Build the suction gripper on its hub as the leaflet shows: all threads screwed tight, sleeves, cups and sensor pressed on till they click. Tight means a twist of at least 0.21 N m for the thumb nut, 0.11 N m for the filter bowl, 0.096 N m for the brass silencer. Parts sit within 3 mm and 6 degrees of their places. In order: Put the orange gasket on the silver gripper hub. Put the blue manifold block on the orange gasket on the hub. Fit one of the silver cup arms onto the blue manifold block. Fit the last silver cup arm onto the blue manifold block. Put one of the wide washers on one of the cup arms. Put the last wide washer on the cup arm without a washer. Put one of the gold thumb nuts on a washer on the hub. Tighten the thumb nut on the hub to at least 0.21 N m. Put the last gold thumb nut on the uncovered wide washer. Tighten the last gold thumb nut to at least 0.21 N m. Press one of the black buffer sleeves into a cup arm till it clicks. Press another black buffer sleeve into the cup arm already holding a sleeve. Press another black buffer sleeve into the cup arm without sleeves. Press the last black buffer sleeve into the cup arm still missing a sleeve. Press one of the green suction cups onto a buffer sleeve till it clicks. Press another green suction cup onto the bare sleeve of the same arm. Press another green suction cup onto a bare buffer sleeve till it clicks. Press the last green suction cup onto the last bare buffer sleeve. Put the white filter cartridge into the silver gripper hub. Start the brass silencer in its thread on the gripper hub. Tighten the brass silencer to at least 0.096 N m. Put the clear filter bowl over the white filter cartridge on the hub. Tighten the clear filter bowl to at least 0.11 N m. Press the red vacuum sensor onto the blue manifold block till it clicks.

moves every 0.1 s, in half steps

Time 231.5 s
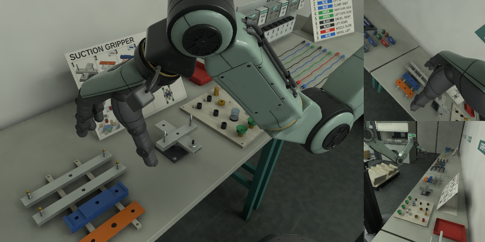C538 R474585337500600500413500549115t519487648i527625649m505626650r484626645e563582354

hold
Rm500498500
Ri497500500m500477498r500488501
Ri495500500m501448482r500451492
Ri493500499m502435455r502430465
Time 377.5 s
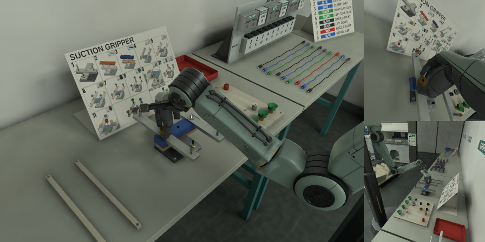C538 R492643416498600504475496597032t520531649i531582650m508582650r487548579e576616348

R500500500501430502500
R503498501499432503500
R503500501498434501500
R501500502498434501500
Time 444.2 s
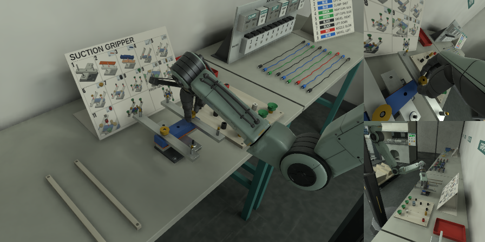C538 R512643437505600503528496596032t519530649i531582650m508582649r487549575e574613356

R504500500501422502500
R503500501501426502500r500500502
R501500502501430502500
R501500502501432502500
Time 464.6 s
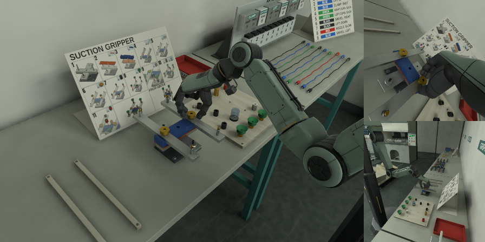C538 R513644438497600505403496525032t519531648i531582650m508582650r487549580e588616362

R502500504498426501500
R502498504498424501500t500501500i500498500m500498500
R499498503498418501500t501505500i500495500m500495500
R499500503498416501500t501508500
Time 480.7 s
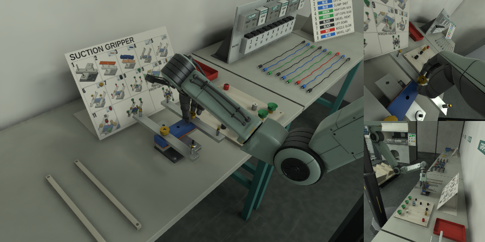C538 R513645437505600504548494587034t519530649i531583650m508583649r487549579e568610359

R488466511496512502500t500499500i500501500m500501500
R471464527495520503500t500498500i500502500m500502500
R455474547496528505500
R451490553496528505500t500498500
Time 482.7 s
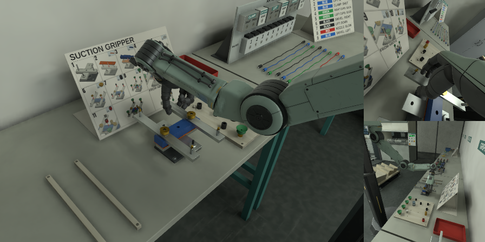C538 R499648451499600498573502569039t519527649i531585650m508585649r487549579e549591376

hold
Rt500502500i500499500m500499500
Rt500506500i500495500m500496500
Rt500509500i500492500m500492500
Rt500510500i500490500m500490500
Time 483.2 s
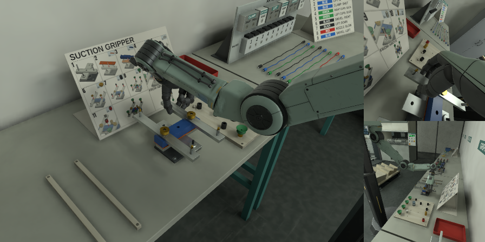C538 R499648451499600498573502569030t519532649i531581650m508581650r487549579e549591376

Rt500502500i499499500m500499500
Rt501507498i499498499m500498499r500500497
R499500498t501513496i499496498m500496497
Rt501514496r500500496
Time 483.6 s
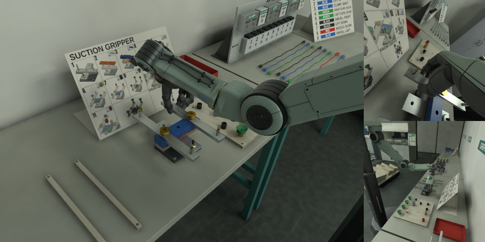C538 R499648451499600498573502569026t519535648i531579650m508580650r487549577e549591376

Rt501515496i499492498m500492497r500500497
Rt501514496r500500497
Rr500500497
Rr500501497
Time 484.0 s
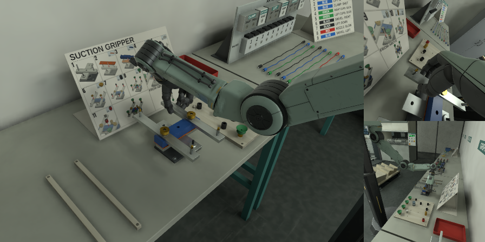C538 R499649451499600498572502569025t519535648i531579650m508580649r487549573e549591376

hold
Rr500501497
hold
Rr500501497
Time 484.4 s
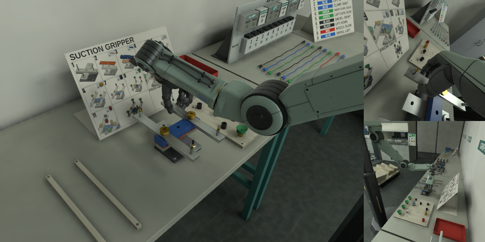C538 R499649451499600498573502569025t519535648i531579650m508580649r487550570e549591376

R502496499
hold
hold
R498496496
R495496496
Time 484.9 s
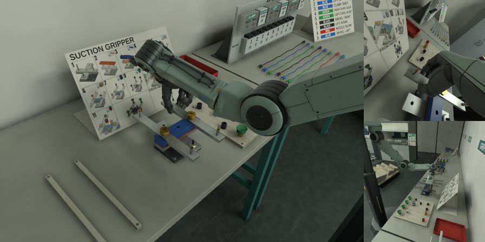C538 R499648451499600498573502569025t520535648i531579650m508580650r487551568e549591375

R494496494
R494496492
hold
hold
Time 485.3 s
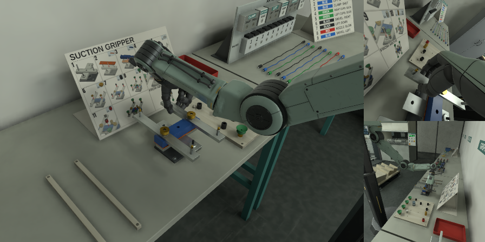C538 R499648451500600498573501569025t519536648i531580650m509581650r487551568e549591375

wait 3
R494498492500498500500
R492498489
R490498490t501511497m499490497r500501499
R489498488
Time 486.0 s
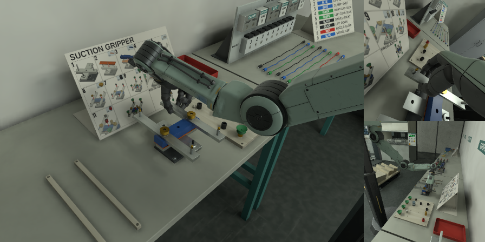C538 R499648450500600499572501569025t519537648i531581650m509582650r487551568e548591375

hold
Ri499489497m499487496
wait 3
R494498494
R498498496t501507499i499491498m500490497
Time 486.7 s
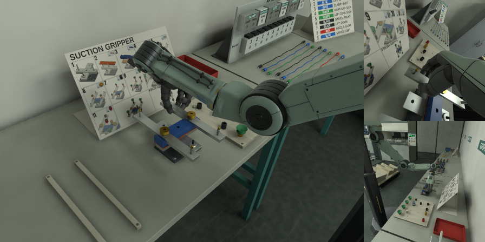C538 R499648450500600499572501569025t519538648i531581650m508582651r487552567e548591375

R502498499t500502499i500497499m500497499
R503498501t500501500i500501500m500501500
Rt500500499
R500496500i500501500m500502500
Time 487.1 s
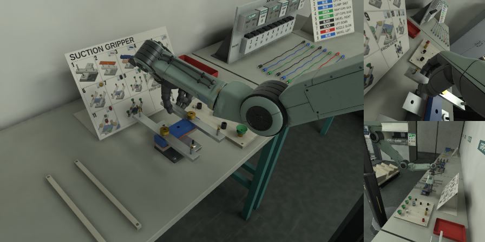C538 R499648450500600498572501569028t519536648i531583650m508583651r487552567e549591375

R504482503500498500500t500499500i500501500
R510466510500496500500t500501500i500499500m500499500
R531468536502486499500t500496501i499497500m500497499r500497512
R548478560502476499500t500499501
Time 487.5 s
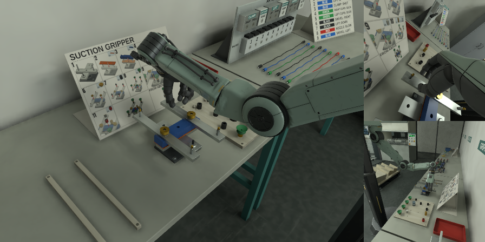C538 R502643454500600499568501573028t519535648i531582650m508583650r487551569e551593376

R559500573502470499500t500497501m500497500r500499507
R561518576504466498500m500499500r500500504
R562536573505466497500m500499500
R556544567506468499500t500499500
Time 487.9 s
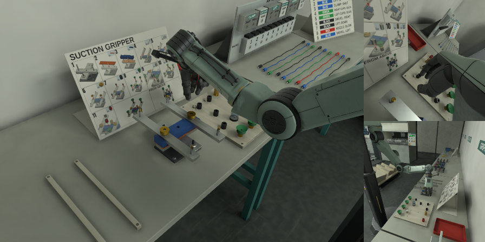C538 R515646471502600501548499587028t519533649i530580650m508580650r487549579e562598379

R547552554504472500500
R535556540503478501500
R519546524504488503500
R506532508
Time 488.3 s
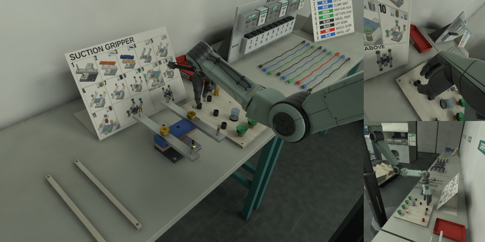C538 R523656480501600502534497594029t519532649i530580650m508580650r487549580e569601381

R500518500
R499508498
hold
R500502500
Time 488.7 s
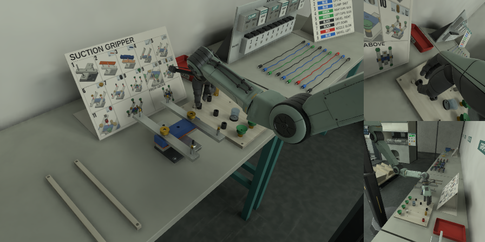C538 R523659480501600503534497594029t519532649i530580650m508580650r487549580e569601380

hold
R500500500
hold
hold
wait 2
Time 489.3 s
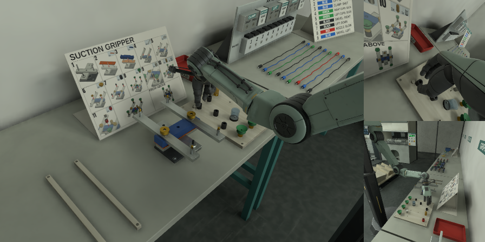C538 R523659481501600503534497594029t519532649i530580650m508580650r487549580e569601380

R500510500499498498500
R500518500499496498500t500502500i500497500m500498500
R500522500t500505500i500494500m500495500
R502522499t500505500m500495500
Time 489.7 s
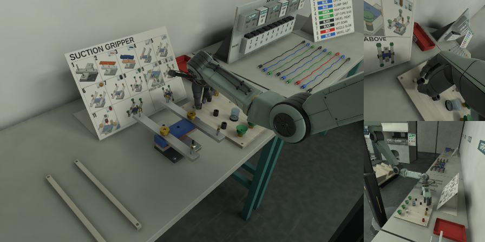C538 R523662481502600503532497595025t519534649i530577650m508578650r487549580e569601381

R502512499t500505500i500494500m500495500
Rt500505500i500494500m500495500
R499500498t500504500i500494500m500495500
Rt500505500i500495500m500495500
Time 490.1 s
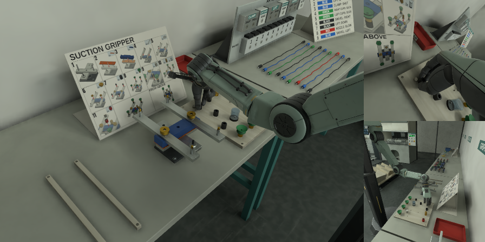C538 R523664480501600503532497595013t519539649i531570651m508572650r487549580e569601381

R500500500t500503499i500498499m500499499
Rt501510497i499495498m500496498r500500497
Rt502516494i499493497m499494496r500500496
Rt502518494i498492497m499492496
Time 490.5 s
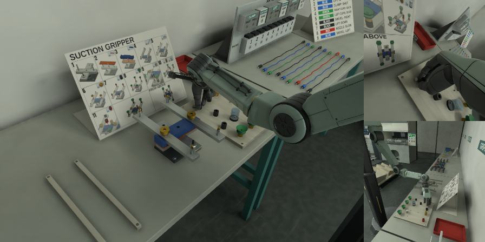C538 R523664481501600503532497595009t520542648i531569650m508571649r487549577e569601381

R499490498i498490497m499491497r500500496
R497470495m500492497
R490452478500494500500r500500497
R478438455500482500500r500501497
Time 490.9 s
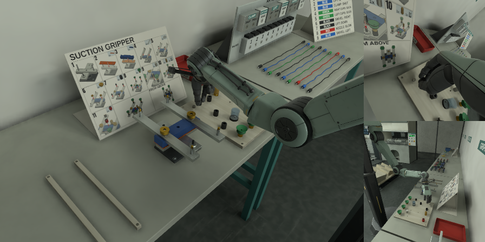C538 R522658478501600503530497595008t520542648i531569650m508570650r487549574e570603379

R464436437500474500500
R452440428500468500500t501516495r500501497
R444448425497466499500
R438454427497466499500i498490496r500501497
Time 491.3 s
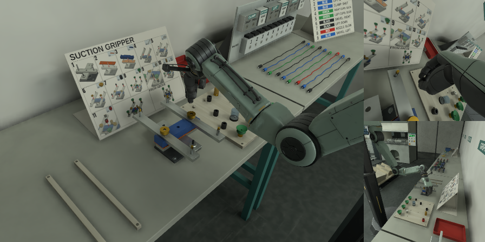C538 R511643462500600504505496600008t520542648i531569650m508570649r487550570e572608370

R431458430497464499500
R426462430497464499500
R419464434498464501500r500501499
R416468441498466501500
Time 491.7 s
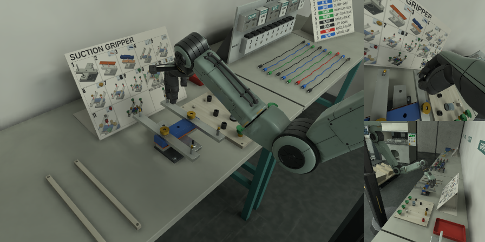C538 R494635447500600504478497598008t520542648i531568650m508570649r487551568e568608365

R414472449498466501500
R413480456498468501500
R419486464498476501500
R434494474498486501500
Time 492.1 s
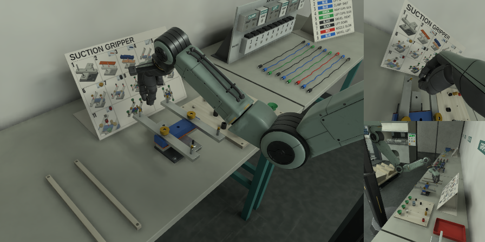C538 R478632439500600503460497592008t520542648i531568650m508570649r487552568e560605364

R453500484501492502500
R473508492
R489512497
R497510499
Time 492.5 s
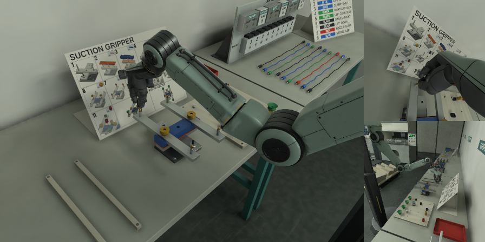C538 R471633436499600503457497590008t520542648i531568650m508570649r487552568e557603364

R500508500
R500506500
hold
hold
R500500500
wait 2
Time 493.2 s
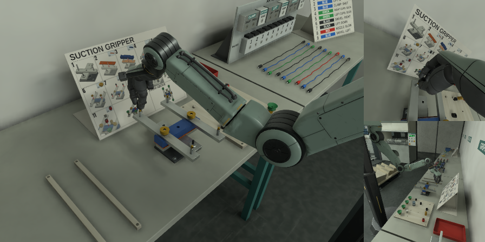C538 R471634436499600503457497590008t520542648i531568650m508570649r487552568e557603364

hold
R501508497
R503516496
R501516497
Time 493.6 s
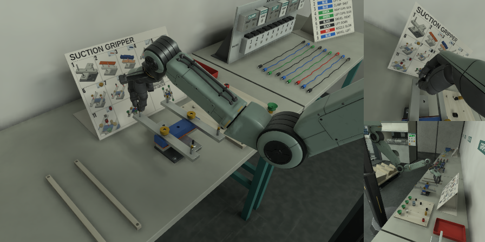C538 R471637436499600503457497590008t520542648i531568650m508570649r487552568e558603364

R499510498
R500506500
R500506500
R500504500
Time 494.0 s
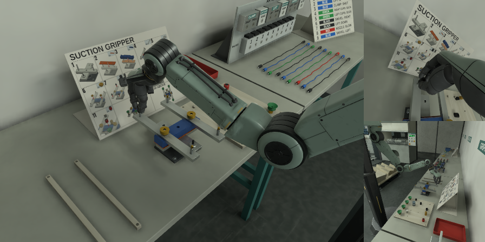C538 R471638436499600503457497590008t520542648i531568650m508570649r487552568e558604363

R500504500
R500504500
R502506499
hold
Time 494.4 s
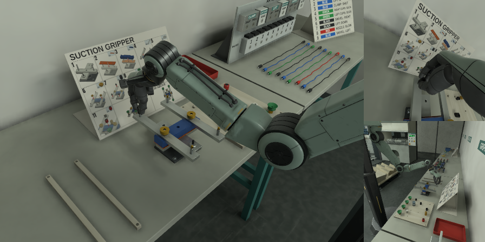C538 R471639436499600503457497590008t520542648i531568650m508570649r487552568e559604363

hold
hold
R500512500t501524491i497487495m500490496
R500524500t502526490i497486494m500489495
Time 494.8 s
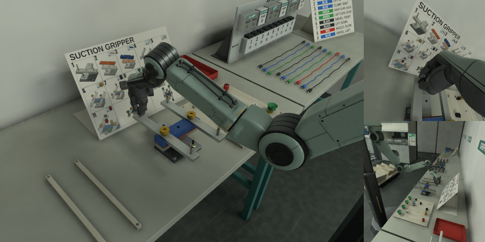C538 R471641436499600503457497590008t519542648i531568650m508570650r487552568e559604363

R500526500
R499522498
R501520497
R501526497
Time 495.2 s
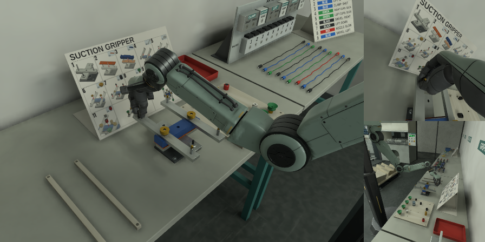C538 R471643436498600504457496590007t519542648i531568650m508570649r487552568e559605363

R502528499
R502524499
R500516500
R500508500
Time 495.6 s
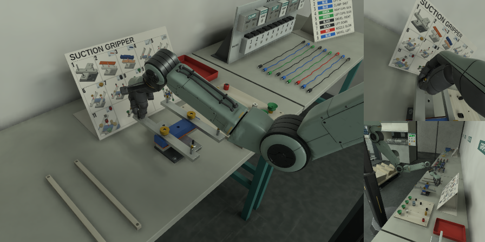C538 R471644436498600504457496590007t519542648i531567649m508570649r487552568e559605363

R502502499t504526490m499488495
R500496500
R500494500
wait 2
Rt502514496i499493498m500494498
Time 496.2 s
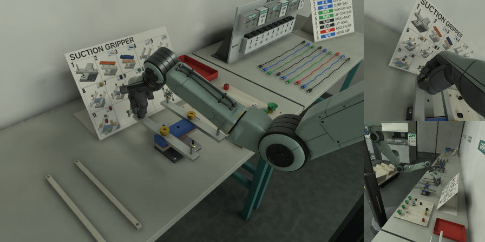C538 R471643436499600503457497590008t519542648i531568649m508570649r487552568e559605363

R500496500500498500500t500501500i500499500m500499500
Rt500499500i500501500m500501500
R501496497500498500500
Rt500500499i499501499m500501499
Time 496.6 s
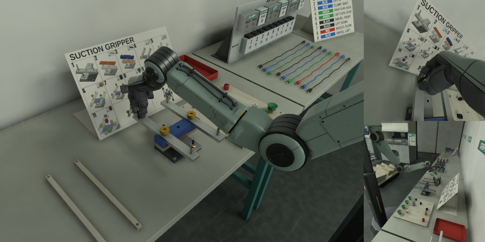C538 R471643436499600503455497589012t519540649i531570650m508572650r487552568e559605363

R502496499500498500500t500500499m500501499
R503480501t500496499i500505499m500505499r500500501
R512464501500496500500t500497500i500504500m500503500r500499503
R538456507500488500500t500495500i500507500m500505500r500498505
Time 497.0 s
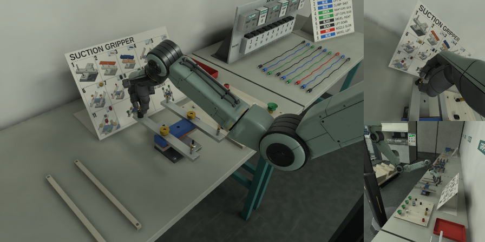C538 R473637436499600503452496588019t519537648i531574649m508576649r487551570e560605363

R567460514497480499500t501495501i500507501m500505501r500499506
R583474519498472501500r500499506
R591492522500468500500r500499506
R594506520499466498500r500499505
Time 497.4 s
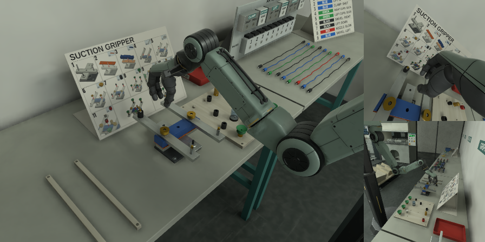C538 R488633440498600503437496578028t520533649i531580650m508580650r487549576e571610364

R594514520499466498500r500499503
R593518521500466500500
R591522522498466501500
R590526520497466499500
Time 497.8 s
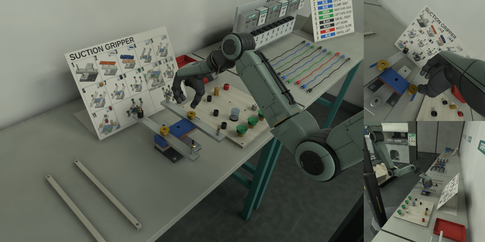C538 R509636444497600503419496559029t520532649i531580650m508581650r487548579e584614364

R590530520499466498500
R587536519500466500500
R586538520498466501500
R585542518499466498500
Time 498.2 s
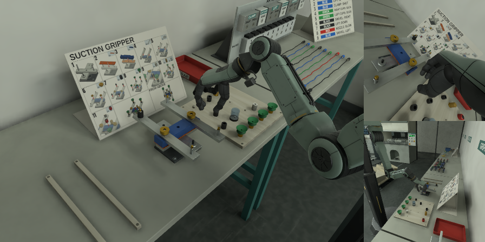C538 R531645449496600501405496532029t520532649i531580650m508581650r487548579e593615366

R580546518499468498500
R568552516499476498500
R554552512500486500500
R532540505500492500500
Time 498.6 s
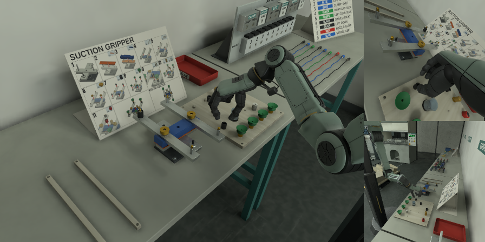C538 R543655452496600501402496517029t520532649i531580650m508581650r487548579e598615369

R513528502
R503514501
R500506500
hold
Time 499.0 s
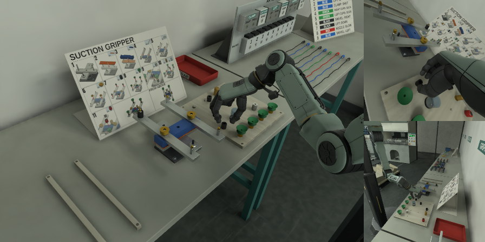C538 R545659452496600501401496516029t520532649i531580650m508581650r487548579e598615369

R500502500
hold
hold
hold
R500508500
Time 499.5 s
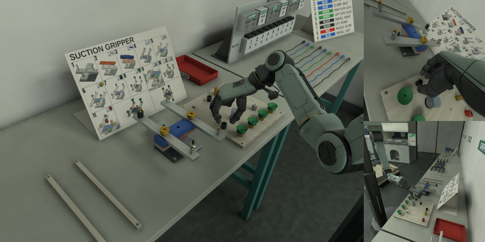C538 R545659452496600501401496516029t520532649i531580650m508581650r487548579e598615369

R500518500t500502500i500498500m500498500
R500522500t500505500i500495500m500495500
R500520500t500505500i500495500m500494500
R502514499t500505500i500495500m500494500
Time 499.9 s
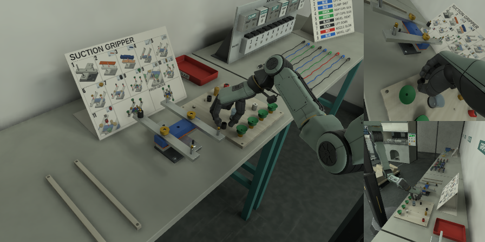C538 R545663452496600500401496516023t520535649i531577650m508577650r487548579e598615369

Rt500504500i500495500m500494500
Rt500504500i500495500m500494500
Rt500504500i500494500m500494500
Rt500503499i500498499m500498499
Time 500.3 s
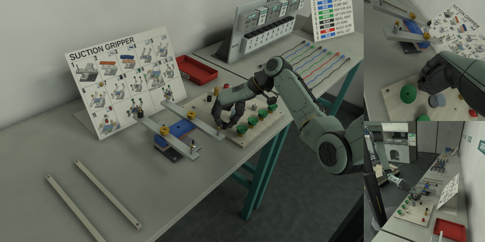C538 R545664452496600501401496516013t520539649i531571650m508570651r487548579e598615369

Rt501510497i499496498m500496497r500500498
Rt501517494i498494497m499494496r500500496
Rt501518494i498492497m499492496
R500502500r500500496
